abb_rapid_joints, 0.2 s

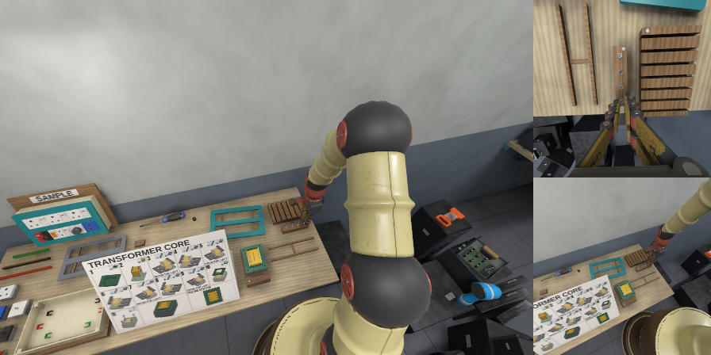R joints 14 21 27 107 0 25 74, 505 -114 816, 0 0 -100, 100 4 0, 7. Torso joints 192. Base. Camera 54 173 1681, 64 -15 -75, -22 -97 0
MoveAbsJ [13.6,20.5,27.0,107.5,0.1,24.5,74.1], vmax, fine, tool0;
g_MoveTo 7.4;
Set_torso [191.9];
Set_base [0.0,0.0,0.0];

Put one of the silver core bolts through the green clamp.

MoveAbsJ [13.6,20.3,26.9,107.5,0.1,24.8,74.1], vmax, fine, tool0;
g_MoveTo 5.1;
Set_base [0.1,-0.2,0.0];
